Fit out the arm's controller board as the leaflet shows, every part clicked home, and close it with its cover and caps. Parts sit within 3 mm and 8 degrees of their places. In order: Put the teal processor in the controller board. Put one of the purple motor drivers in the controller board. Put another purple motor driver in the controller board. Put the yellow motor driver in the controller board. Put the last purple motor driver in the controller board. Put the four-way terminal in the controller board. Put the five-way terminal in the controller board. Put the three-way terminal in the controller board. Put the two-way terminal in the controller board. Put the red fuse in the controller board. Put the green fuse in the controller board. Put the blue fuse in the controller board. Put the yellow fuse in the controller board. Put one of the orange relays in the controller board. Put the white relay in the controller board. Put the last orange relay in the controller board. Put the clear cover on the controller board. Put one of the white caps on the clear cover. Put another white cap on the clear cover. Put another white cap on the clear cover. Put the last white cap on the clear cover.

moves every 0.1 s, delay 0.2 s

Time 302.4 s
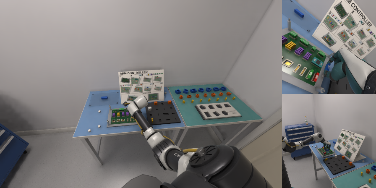C540 R495669395500600500491500600012t515527624i515564625m507545563r490542556l478542551e527627296 E464540

R478507484
R485512487
R492515491
R497513494
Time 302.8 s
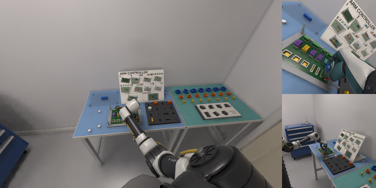C540 R484671388500600500491500600012t515527624i515564625m507545563r490542556l478542551e519628291 E464540

R499509497
R499504498
hold
hold
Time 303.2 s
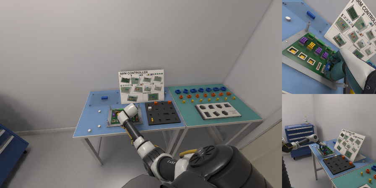C540 R482677386500600500491500600012t515527624i515564625m507545563r490542556l478542551e518629289 E464540

hold
R500498499500501500500
R501499499500501501500
hold
R501500498500501501500
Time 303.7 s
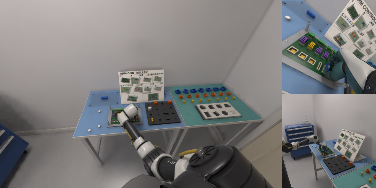C540 R482677386500600500492500600012t515527624i515564625m507545563r490542556l478542551e518629289 E464540

hold
hold
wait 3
R500499498
hold
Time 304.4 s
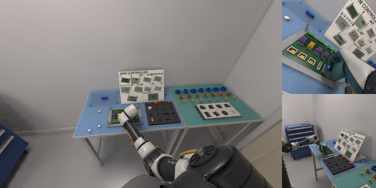C540 R482678386498600500493500600012t515527624i515564625m507545563r490542556l478542551e518629288 E464540

hold
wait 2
R499499498
R499500498
hold
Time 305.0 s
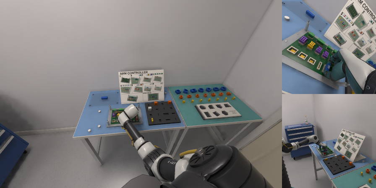C540 R482678386498600500493500600012t515527624i515564625m507545563r490542556l478542551e518629288 E464540

R500500499
hold
hold
hold
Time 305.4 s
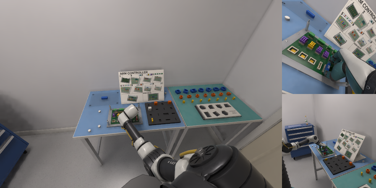C540 R482678386498600500493500600012t515527624i515564625m507545563r490542556l478542551e518629288 E464540

hold
R500501499t503529489i505472488r499501500
R500503499t504533487i506468486
R501504499t505534486i506467485
R501505498
R501505498
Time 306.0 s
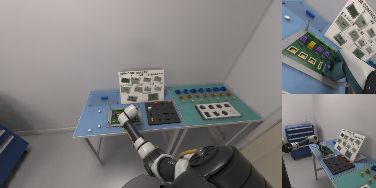C540 R482679386498600500493500600012t515528624i516564625m507545563r490543556l478542551e518629289 E464540

R501506498
R501506498
R501506498500500499500
R501507498
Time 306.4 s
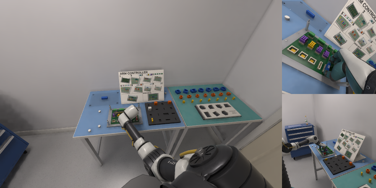C540 R482679386498600500493500600011t516528624i515564625m507545563r489543556l478542551e518629289 E464540

hold
R500506498
R500506498
hold
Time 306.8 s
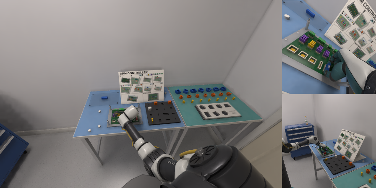C540 R482680386498600501493499600011t516528624i515564625m507545563r489543556l478542551e518630288 E464540

R501507498
hold
hold
R501508498
Rt503533487
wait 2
R501506499
R501504499
R501503499
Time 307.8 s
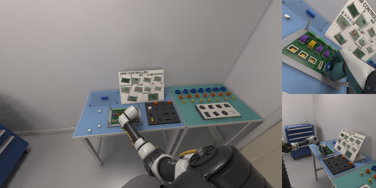C540 R482680386498600501493499600011t516528624i515564625m507545563r489543556l478542551e518630289 E464540

R501502499
R500500499
hold
R500500499
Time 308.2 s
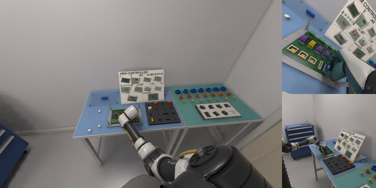C540 R482680386498600500493499600012t516528624i515564625m507545563r489543556l478542551e518629289 E464540

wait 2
Rt501518495i503482494
Rt501500500i500499500
Rt500498500i500502500
Rt500496500i500504500
Rt500492500i500509500m500500502r500499502l500499501
Ri500509500m500499506r500500504l501497503
